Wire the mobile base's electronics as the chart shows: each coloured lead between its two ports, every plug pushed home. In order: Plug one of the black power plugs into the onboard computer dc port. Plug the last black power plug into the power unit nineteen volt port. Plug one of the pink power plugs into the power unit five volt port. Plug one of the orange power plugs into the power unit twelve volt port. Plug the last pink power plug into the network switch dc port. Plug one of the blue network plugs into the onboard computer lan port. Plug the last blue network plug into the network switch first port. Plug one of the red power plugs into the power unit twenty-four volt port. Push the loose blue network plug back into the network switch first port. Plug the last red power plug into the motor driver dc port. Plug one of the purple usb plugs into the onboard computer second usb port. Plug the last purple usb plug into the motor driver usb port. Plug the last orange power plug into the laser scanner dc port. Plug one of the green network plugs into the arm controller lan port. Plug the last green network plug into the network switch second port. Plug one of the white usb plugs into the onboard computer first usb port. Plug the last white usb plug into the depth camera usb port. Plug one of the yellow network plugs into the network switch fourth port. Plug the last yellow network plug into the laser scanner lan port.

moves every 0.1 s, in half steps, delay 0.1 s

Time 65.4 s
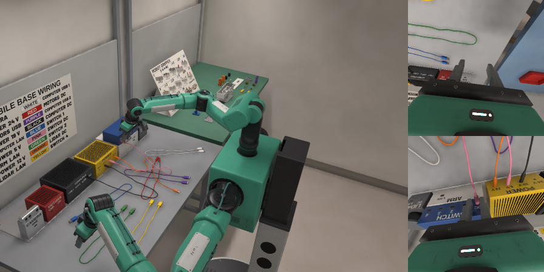C532 R420762646473596511461500408018e519713680 L415756471465592515462501408054e494719392

R585472517501494502500e569486543 L474510489499462498500
R597486536501490502504 L474510489499462498496
R603492546502488504500 L472510490497464499500
R602494545502488504505 L473510487499464498500
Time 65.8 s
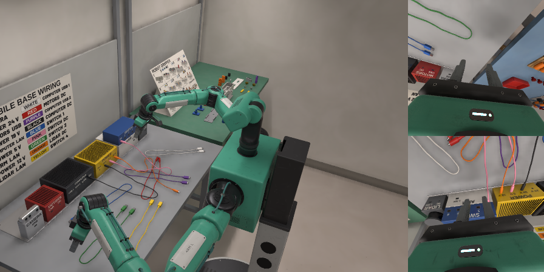C532 R438757651471595510466500406029e533711689 L409759469464593505488501401050e489719394

R602496543501488502500 L473510487499464498500
R602496543501490502505 L473510487499464498496
R602496545501490502500 L473512487499464498500
R603494546500488504505e620506518 L475512486501464497500
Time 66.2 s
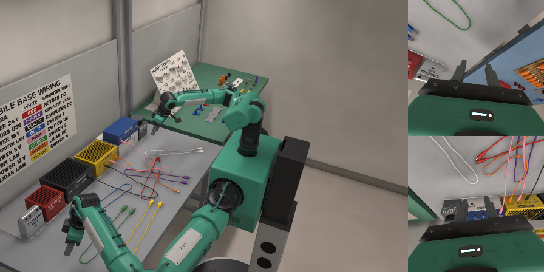C532 R459756660467594509473500404039e556713697 L403762466465594495514500401046e483718398

R605494546500488504500 L475512486501464497500
R605492546502488504505 L474510489499464498497
R604494544501490502500 L474512489499462498500
R601494545501490502505 L474512489501462497500
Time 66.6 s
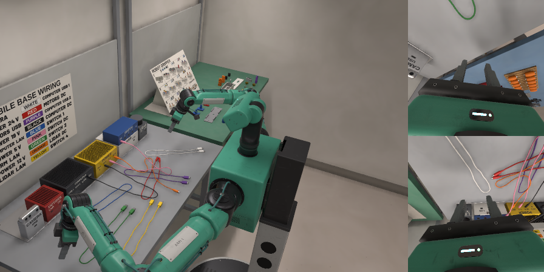C532 R480754669464593507482500402049e582715700 L397765463470594487540500408043e477718401

R601496545499488503500 L475512486502464499500
R600494543500488504504 L475510486502464499496e474494521
R598494540502490504500 L475510486502464499500
R589494537501490502500 L476508488502464499500
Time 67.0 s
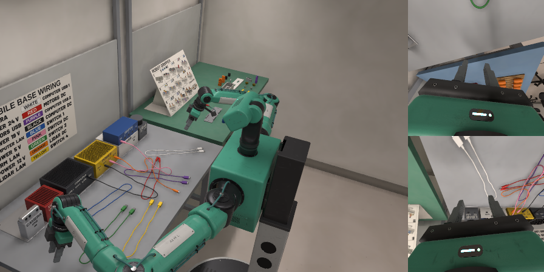C532 R501753679460592504490500400058e609718696 L391767461476595481563500422039e471718405

R568496528501492502500e571516467 L476512488501466497500
R544496519e543514478 L477510490502470499500e474500521
R523496508500498500500 L483508494500476500500
R508496503500500500505 L490502496500484500503
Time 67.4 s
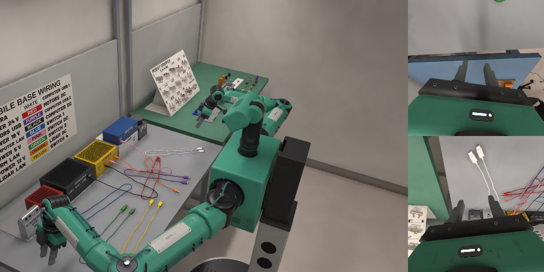C532 R513753684459591502495500400058e626721689 L386770458482596477580500439039e466718410

L497502497500492500500
R502500499500500500497 L501500497500498500497
hold
hold
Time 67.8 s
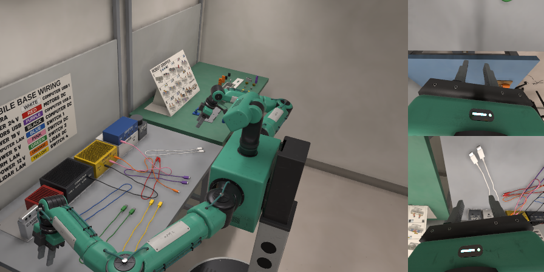C532 R514753685459591502495500400060e627721688 L385770458484596475583500444037e465718411

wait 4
R501498497
hold
hold
hold
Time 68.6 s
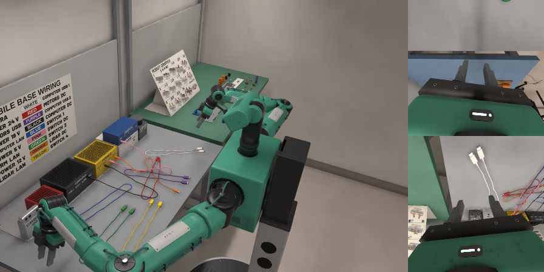C532 R513753684459591502495500400060e627721688 L385770458484596475583500444037e465718411

B500497500
B499489500
B497476499
B496463498
B495453498
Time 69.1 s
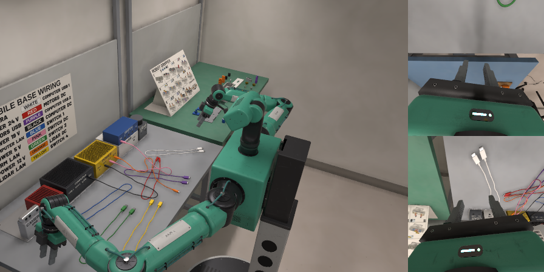C532 R515752687459591503495501400060e629721692 L387771461484596476583500444037e467718415

R504502505 B494445498
B493438498
L502498499 B493434497
B493434497
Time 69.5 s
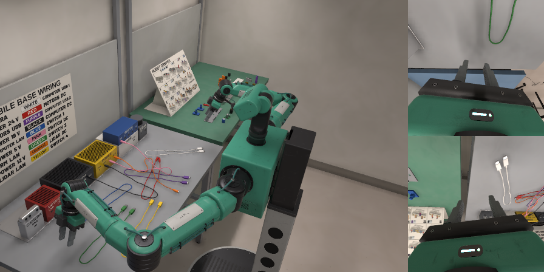C532 R527753708459591503494500400060e641721712 L397771483483596476582500443037e477718436

B494436497
B494440498
B495447498
B495457498
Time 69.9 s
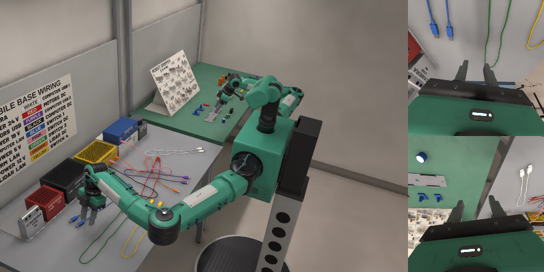C532 R541753733459591503493500400060e655721735 L409770509483595475582500442037e488718460

B497468498
B498481499
hold
hold
